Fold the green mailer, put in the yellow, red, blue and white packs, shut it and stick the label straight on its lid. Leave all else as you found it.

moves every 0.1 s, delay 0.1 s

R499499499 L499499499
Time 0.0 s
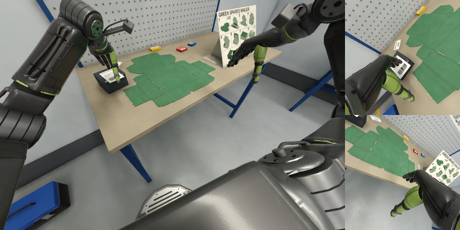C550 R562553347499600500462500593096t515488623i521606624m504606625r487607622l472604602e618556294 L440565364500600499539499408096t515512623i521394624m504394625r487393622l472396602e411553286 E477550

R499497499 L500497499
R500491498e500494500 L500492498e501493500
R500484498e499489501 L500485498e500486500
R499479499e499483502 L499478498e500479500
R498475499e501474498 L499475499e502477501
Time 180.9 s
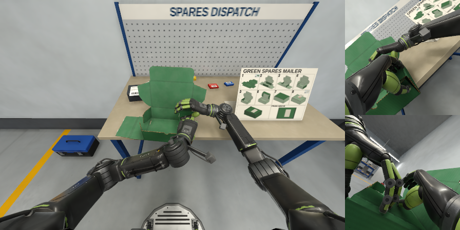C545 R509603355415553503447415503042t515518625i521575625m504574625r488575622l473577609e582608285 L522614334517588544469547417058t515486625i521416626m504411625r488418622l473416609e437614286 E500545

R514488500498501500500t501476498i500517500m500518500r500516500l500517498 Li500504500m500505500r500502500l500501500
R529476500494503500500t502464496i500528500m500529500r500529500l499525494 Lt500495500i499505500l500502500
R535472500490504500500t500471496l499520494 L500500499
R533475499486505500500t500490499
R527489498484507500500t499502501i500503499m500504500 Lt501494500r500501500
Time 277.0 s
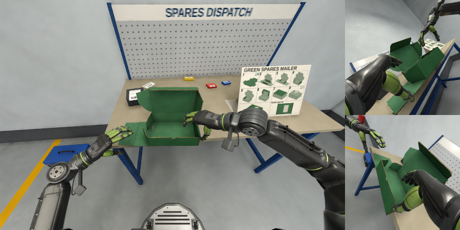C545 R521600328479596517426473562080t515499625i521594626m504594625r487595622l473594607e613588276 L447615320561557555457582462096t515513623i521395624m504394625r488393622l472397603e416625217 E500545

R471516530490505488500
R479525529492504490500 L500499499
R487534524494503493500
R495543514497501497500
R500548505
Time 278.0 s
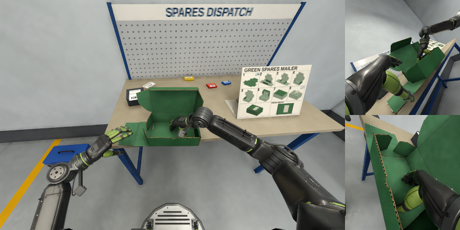C545 R508629344500600501429499571080t515499625i521594626m504592625r487595622l473594607e590597291 L447615320561557554457582462096t515513623i521395624m504394625r488393622l472397603e416625217 E500545

hold
Rm500503501
hold
Rt501501500i500500499m500504501
Rt501502500
L501500501
Rm500505501 L502500502
hold
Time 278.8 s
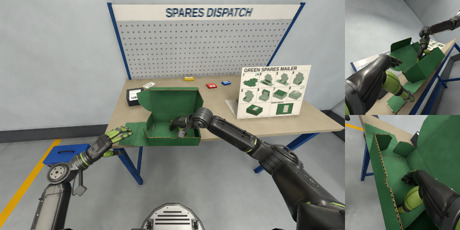C545 R508629345500600501430499571080t515499624i521594625m504593625r487595622l473594607e590597292 L447615321561557554458582462096t515513623i521395624m504394625r488393622l472397603e417625217 E500545

hold
Rm500505502
Rm500506502
R502510497
R502510494
R501510491t501502500m500506501
R501510489
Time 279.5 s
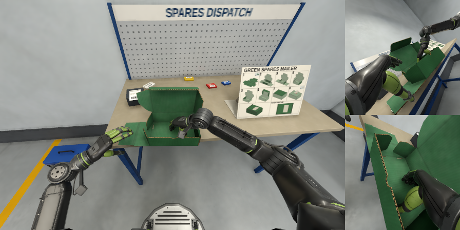C545 R508629344500600502430498571079t514501624i521594625m503594626r487595622l473594607e591598291 L447615321561557554458582462096t515513623i521395624m504394625r488393622l472397603e416625217 E500545

R501510487t503499501
R500509486t505496501m502501501
R500509487t507494501m502498501
Rt509492500m502497501
Rt507497500i500499501m502502500
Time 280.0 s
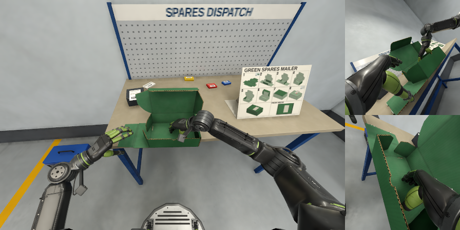C545 R508629340500600502430499571079t511503625i521594625m503600626r487595622l473594607e592598290 L447615321561557554458582462096t515513623i521395624m504394625r488393622l472397603e417625217 E500545

Rt504510500i499494501m501498499
Rt503524499i499487501m501494500
Rt503537496i499481500m501489500 L503502500502497499500
Rt504530498i500486500m500491500 L507508500506491496500e527505486
Rt503514500i500496501m500492500 L510512500508488493500e536505480
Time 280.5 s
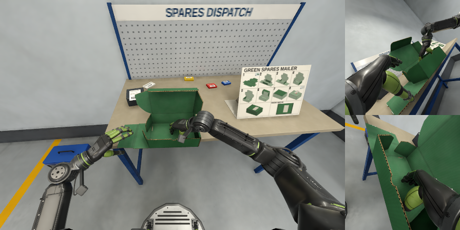C545 R508629339500600501430500571067t513510625i520586626m504597625r487595622l473594607e592598290 L447615321561556556459583462096t515513623i521395624m504394625r488393622l472397603e418625216 E500545

Rt501492502i501504501m500497500 L512514500508487492500e538503481
Rt499482502i501507500m500499500 L512514500509487493500e538502484
Rt499480502i501509500m500502500 L512513501509487493500e540501488
Rt499478501i501510499m500503500 L510510506507490495500e527501497
Rt499478501i500506500 L507503515503495498500e502503507
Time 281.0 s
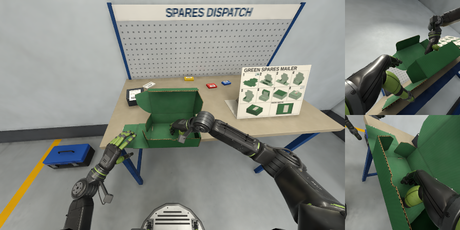C545 R507629340499600501430498571046t516527624i521585626m504590625r487595622l473594607e592599290 L453622322551537578479593469096t515513623i521395624m504394625r488393622l472397603e439627207 E500545

Rt499478501i500504500m500502500 L505498521e484504515
Rt499480501 L504497523e479504518
Ri500502500m500502500 L503493517501501499500e480502514
Rt500484500 L501485507503501498500e481499507
Rt500486500m500502500 L500479501505502497500t499498501e484498503
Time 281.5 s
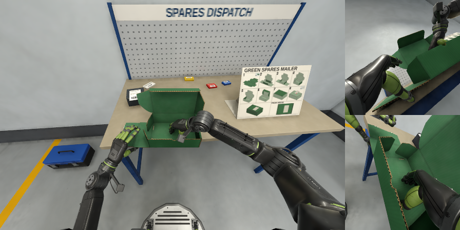C545 R508629340500600501430499571062t515515625i521592626m504592625r487595622l473595607e592598290 L456622331549533581483594471096t516514622i521395624m504394625r488393622l472397603e434629214 E500545

L501477498506503497500t499497501e491499503
Rt500489500 L503478498507503496500t498495502e499501505
L506477498508504495500t498491503e505503507
L509478498508506494500t499487505
L511480499509509494500t502482507
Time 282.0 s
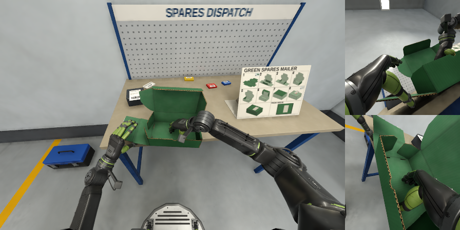C545 R508628340498600502430497571076t515503625i520594626m503593625r487595622l473595607e592598290 L456611331555521581488598483096t512524618i521395624m504394625r488393622l472397603e431629216 E500545

Ri501499500 L513483501509512493500t506477509
L515485503509513491500t510473511
Rt500498500m501501501 L518488504509514490500t514470511
Ri503498501 L520490504509514490500t516468512
Ri505497501 L520491504508512491500t520465512
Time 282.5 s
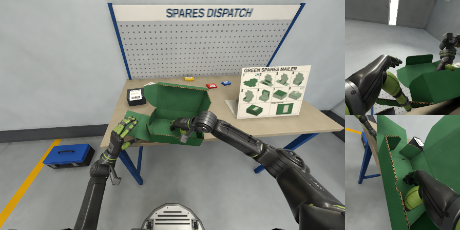C545 R509626341496600506431493572079t515501625i516596624m503594624r487595622l473595607e594598289 L461604330570502571498600499096t503526615i521395624m504394625r488393622l472397603e432631226 E500545

Lt522462512
Ri507496502m503502502 Lt522459512
Ri508496502 Lt522458512
Ri509496502 L512494504502502495500t521459511
Rm504504502 Lt520460510
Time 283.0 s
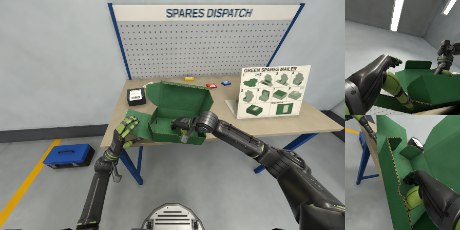C545 R509625342496600508432491572079t515499625i515595625m502592625r487595622l473595607e595599289 L463603330576496564502600504096t510524618i521395624m504394625r488393622l472397603e432631231 E500545

Ri510497502m504505502 Lt520462509
Ri510497502m504506501 L513493505
R498525493i510498502m503507501 L510494505500498497500
R497524494i511498501m503508500 L504495505497492501500e505500490
R497523495m502508500 L499498504494489503500t516464508
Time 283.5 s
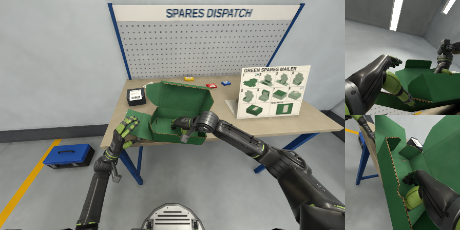C545 R509625342495600508432491573079t515499625i517593626m505591626r487595622l473595607e595598289 L462604331575498566500600502096t516521619i521395624m504394625r488393622l472397603e432631230 E500545

R497522496i511498501 L496501504493487504500t513465508
R497521495i511499501 L493504505492487504500t508467507
R497520494m498499500 L491508505492489504500t505470506
Rm497496500 L491512504491491504500t501473505
Rm498494500 L493516504491493504500t499478504
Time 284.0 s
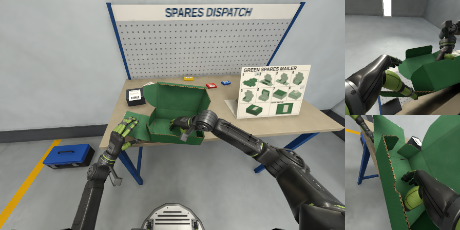C545 R508626342495600505431493572085t515499625i526597626m506600625r487595622l473595607e593598289 L457610333557519580488598485096t527508624i521395624m504394625r488393622l472397603e430629219 E500545

Ri503494500m498494500 L496515496493496504500t498483503
Ri501493500m498493500 L498510484495498503500t495488502e495493479
Ri498493500m498493500 L498504476497498501500t493493501e497491473
Rt502503500i497495500m499494501 L497500473t491495501e501490472
Ri496498500m500497501 L497499479499500501500t492503499e502493480
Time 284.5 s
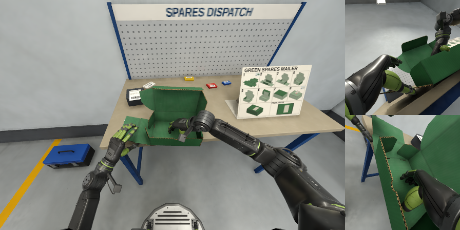C545 R508629340499600502430498571081t513498624i529593625m504595625r487595622l473595607e592598289 L455616327550529581484596475088t523497627i521395624m504394625r488393622l472397603e429627210 E500545

Ri495503500 L499500491499500501500t495514497e501497491
Rt502502500i495504500m501499501 Lt498516496
hold
Rt502502500 L500501500
hold
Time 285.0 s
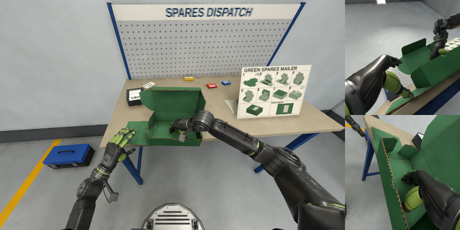C545 R508629340500600501430499571080t515499624i522594626m504594625r487595622l473595607e592598290 L454616322550530581484595474096t515510624i521395624m504394625r488393622l472397603e429625205 E500545

R501502499 L500499500500502500500t500489501i500507501m500507500r500507500l500506503
R502497505m501499501 L498495500498508501500t500484501i500512501m500512500r500512500l500510505
R504492512499501499500 L496492500497514503500t500485501i500511501m500512500l500510505
R505493521499503500500t499499500m500501500 L495491501497517503500t500488500i500507499m500512500r500511500l500510503
R505499524499503500500 L496491501497517503500t500495500i500507499m500511500r500511500l500504502
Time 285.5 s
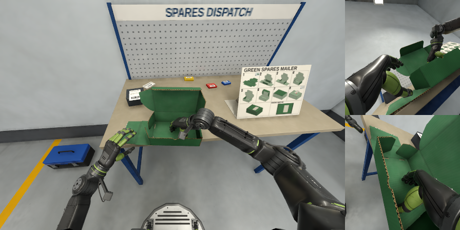C545 R509628343500600500430500571078t516500624i521594625m505593626r487595622l473595607e591597291 L454614322558533574479594474077t515497624i521407626m504405625r488404622l472406607e420624208 E500545

R504505515 L497490501497517503500t500496500i500508499m500505500l500504501
R502508504e501500499 L497490500497517503500t500491500i501509500m500510500r500509500l500509500e464487526
R501509498e502501498 L498490501497516504500t500489500i501512500m500512500r500511500l500512500e466485527
R502511497 L501490503497515506500t500495500i500503500m500502500r500506500l500504500
R502511493499499499500m500502501 L507491508496512510500t501481497i499511499m500505499r500506500l500503500
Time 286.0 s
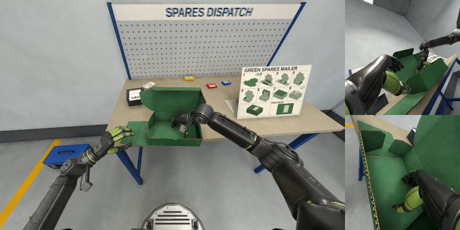C545 R510629350500600501432499573079t515499624i521594625m504593625r487595622l473595607e590596292 L452610322576541550466591477052t515486625i521419626m504420625r488418622l473420609e400617222 E500545

R502511490499498499500m500502501 L512492512495510513500t500498500i500504500m500503500r500503500l500502500
R502511487499497500500t501499501 L515493514495509514500t500496500i500504500m500503500
R502511485498496500500 L515493514495508514500t501483496i500512498m500508499
R502511484498496500500t504495501 L515492513495508514500t499503500i500499500m500502500
R502511484499497500500t506493500 L515492512495508514500i500498500
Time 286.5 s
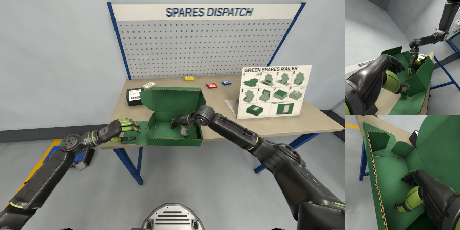C545 R510629347500600501429500570076t510505625i521594625m503596625r487595622l473595607e592596291 L458607328572562530442578479033t516475624i521428625m504425625r488424622l472423609e387606241 E500545

R502511484499497500500t507493500m501498501 L515493512495508514500t499513502
R502511485t508493499 L515493513495508515500
R502511489499499500500t509494499m502496501 L515493514496508515500
R502511492 L514493512496507513500
R502511494498499500500t507498500m502494501 L509495506497504507500
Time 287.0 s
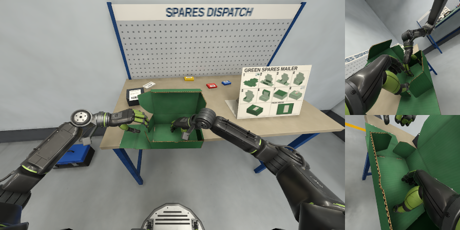C545 R510629343500600502426499568084t514497624i521594625m503598625r487595622l473595607e593596290 L465605335556582513420557483039t515480624i521426625m504426625r488424622l472423609e385597264 E500545

hold
Rt504502500m501494501
L500499499501500500500
Rt503504501m501493501 L501501499
R501510496 L504510496500497500500e497501493
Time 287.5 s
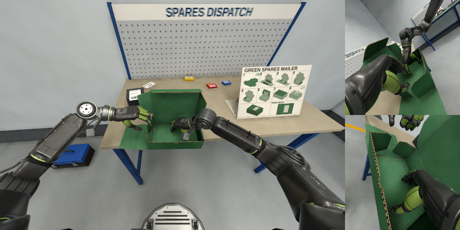C545 R510629342499600502426498567086t517495624i521594625m504597625r487595622l473595607e594597289 L467604336551586509416551485039t515480624i521426625m504426625r488424622l472423609e387595269 E500545

R501509498t503505501m501492501 L506519494500495500500
Rt502507501m501492501 L506522496
Rt501508501 L509520500500500499500
Rt501509501m501492501 L518511506501506497500
Rt500510501 L524502509501512495500
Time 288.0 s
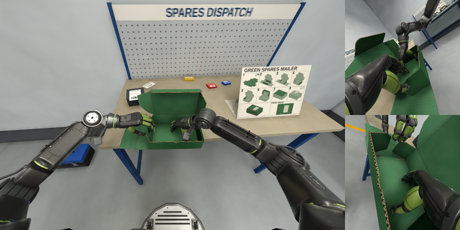C545 R510629343499600502426498567086t517494624i521594625m504596625r487595622l473595607e593597290 L471614335551585510417552483039t515480624i521426625m504426625r488424622l472423609e390600268 E500545

Rt500511501 L527498505501516494500
Rt499511501m500491501 L527499499501518494500
Rt499511502 L526499493500517495500
Rt498511502 L525499487500515497500
Rt498512502m500491502 L523500479500510498500
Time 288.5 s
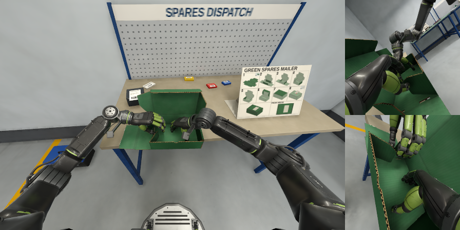C545 R510629343499600501426498567083t517496624i521594625m504595625r487595622l473595607e593596290 L484614335560580496421561506040t515481624i521426625m504426625r488424622l472423609e401604278 E500545

Rt498512501 L520501477
Rt498512501 L512500485
Rt498511500m501491501
Lt500499500
Rm501490500
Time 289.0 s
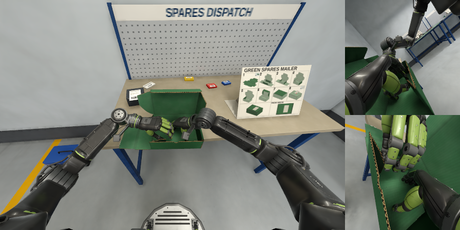C545 R510629343499600501426498567080t516500625i521594625m504595626r487595622l473595607e593596290 L492614328561579490422562513040t515481624i521426625m504426625r488424622l472423609e404606279 E500545

hold
hold
Rt498509501 L488499513500498500500t501499500
L477498525500495501500e493490506
Rt498508501 L474497522500490502500t501499500
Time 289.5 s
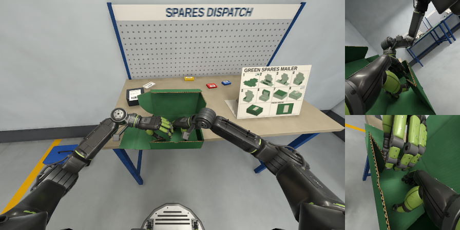C545 R509629343499600501426499567078t515501624i521594625m504593625r487595622l473595607e593596290 L488614332561579492422562511040t515481624i521426625m504426625r488424622l472423609e403605280 E500545

L475499512500486504500
Rt498508501 L472500504500484505500t500501500
L470499500499484505500t500501500
Rt498507500m500494500 L477497501494486502500
L487495504489487497500
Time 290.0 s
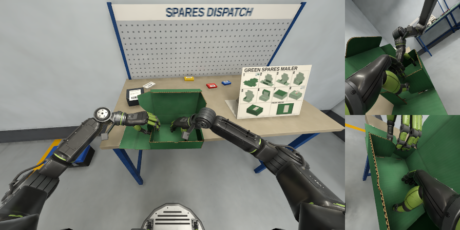C545 R510629343499600501426499567078t515501625i521594625m504593625r487595622l473595607e593596290 L474614337556583505418556491040t515481624i521426625m504426625r488424622l472423609e393601272 E500545

Rm500495500 L493495506487488495500
Rt499506501 L494494506486488495500
Rt499506501m500496501 L493494506486488495500
L492494505487488495500
Rm501497501 L492495505487488494500
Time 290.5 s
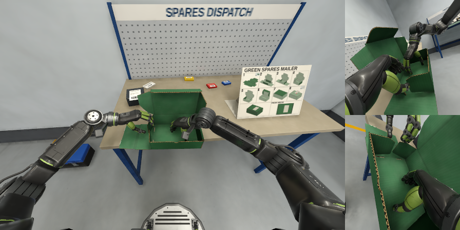C545 R510629343500600501426499567078t515501625i521594625m504592625r487595622l473595607e593596290 L468610340562578499430556456040t515481624i521426625m504426625r488424622l472423609e388599266 E500545

Rt499505500 L493495505486488494500
Rm501498501 L495496504486488495500e491491494
L496497503487488495500
Rm500499502 L498499501487488495500
Rt499504501 L499501500487488495500
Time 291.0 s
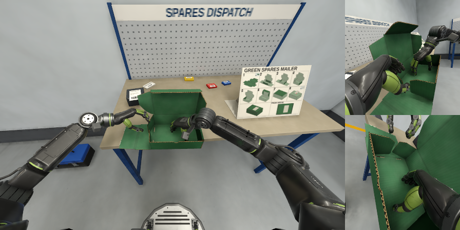C545 R510629343499600501426499567078t515500624i521594625m504592625r487595622l473595607e593596290 L465609342570571495447548431040t515481624i521426625m504426625r488424622l472423609e384596263 E500545

L499500500487488495500
Rm500500501 L499500500486488494500
L499501500486488494500
Rt499503500m500501501 L500501500486488495500
L500500500487488495500
